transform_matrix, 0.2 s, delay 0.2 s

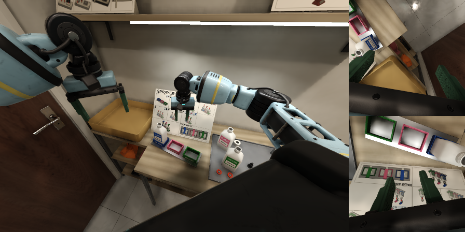R 535 -245 224, 1 1 -100, 36 93 1, 44. L 467 61 405, 0 0 -100, 0 100 0, 110. Base. Camera 109 -32 640, 71 -28 -65, -37 -93 0
right matrix: -0.933 0.359 0.011 0.535 0.359 0.933 0.006 -0.245 -0.008 0.010 -1.000 0.224; gripper: 0.044
left matrix: -1.000 -0.001 0.002 0.467 -0.001 1.000 -0.003 0.061 -0.002 -0.003 -1.000 0.405; gripper: 0.110
base: 0.000 0.000 0.000

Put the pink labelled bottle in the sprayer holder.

right matrix: -0.897 0.442 0.004 0.476 0.442 0.897 0.002 -0.354 -0.003 0.004 -1.000 0.214
left matrix: -1.000 -0.001 0.001 0.467 -0.001 1.000 -0.003 0.061 -0.001 -0.003 -1.000 0.405
